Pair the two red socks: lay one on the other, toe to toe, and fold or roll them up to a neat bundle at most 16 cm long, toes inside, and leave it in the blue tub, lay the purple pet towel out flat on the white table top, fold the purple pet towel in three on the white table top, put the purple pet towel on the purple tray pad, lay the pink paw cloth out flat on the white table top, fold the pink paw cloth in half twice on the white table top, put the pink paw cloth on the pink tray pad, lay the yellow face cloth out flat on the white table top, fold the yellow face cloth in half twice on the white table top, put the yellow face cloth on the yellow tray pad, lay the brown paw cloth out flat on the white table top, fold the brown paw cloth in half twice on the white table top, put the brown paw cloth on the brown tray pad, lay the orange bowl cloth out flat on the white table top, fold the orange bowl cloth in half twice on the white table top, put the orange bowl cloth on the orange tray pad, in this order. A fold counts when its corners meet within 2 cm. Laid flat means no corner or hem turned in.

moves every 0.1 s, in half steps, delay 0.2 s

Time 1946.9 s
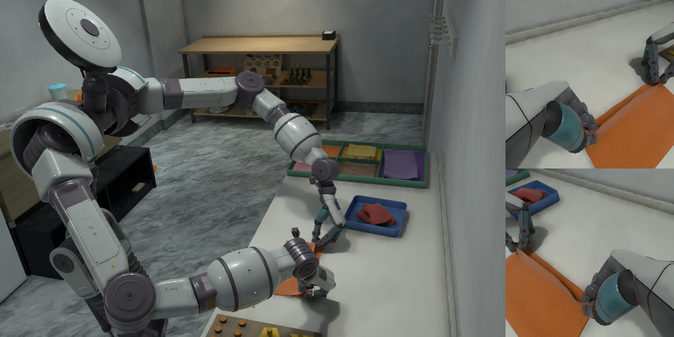C527 R526746527463582544592538507000t520545653i530564655m506565654e417685453 L542746587445582482426462555000t520451653i530433656m505435653e486634684

Ri500504499 Lt500503500i500499499m500498500
Lt500501500i500500499
Rt500498500i500501500m500502500 Lt500501500i500499500m500499500
R500498500t500496500i500503500m500504500 Lt500504500i500497500m500496500
Rt500496500 Lt500503500
hold
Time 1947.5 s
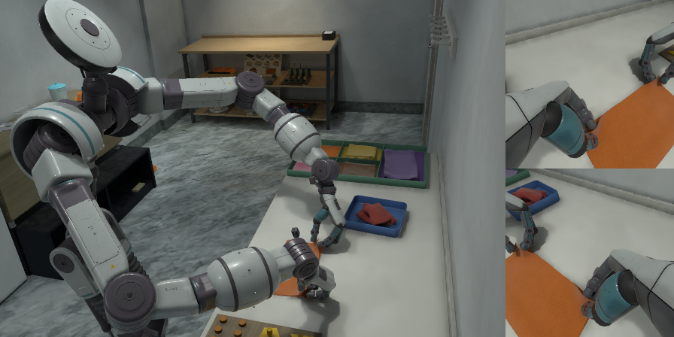C527 R526746527463582544592538507010t521543653i530573654m506573654e417685453 L542746587445582482426462555010t521457653i530427654m505427654e486634684

Rt500498500i500502500m500502500 Lt500501500i500499500
R502498500t500496500i500504500m500504500 L502498500t500504500i500496500m500497500
R502496500t500498500i500502500m500502500 L502496500t500502500i500498500m500499500
R504494499t500496500i500504500m500504500 L504494499t500504500i500496500m500496500
R504496499 L504494499t500503500i500497500
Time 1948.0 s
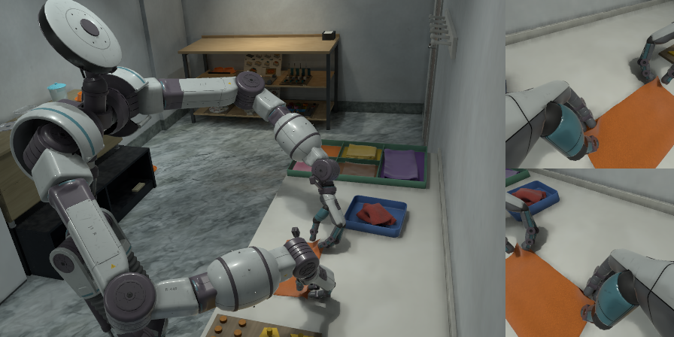C527 R526746527463582544592538507021t521538653i530579654m505579654e417685453 L542745587445582482426462555020t521462653i530422654m505422654e486634684

R506496499 L506494499
R506496499 L506496499
R508496497 L508498499
R509496494 L510498498
R513498494 L514498500
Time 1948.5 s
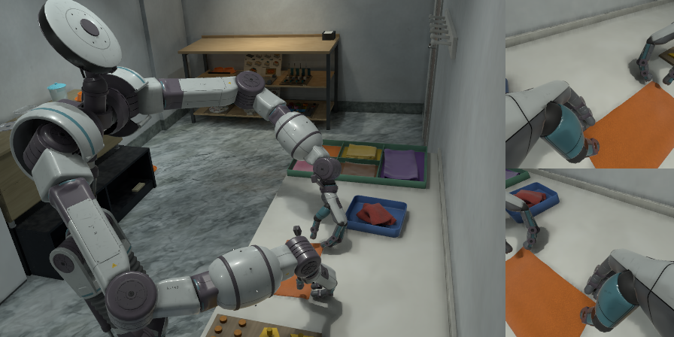C527 R527745526463582544592538507026t521535653i530581654m505581654e418684453 L544744587445582482426462555026t521465653i530419654m505419654e486634683

R515498493 L518496499e506496489
R517496493 L518496499
R519494491 L520496497
R519490491e514488502 L520492497
R517490493 L520490497
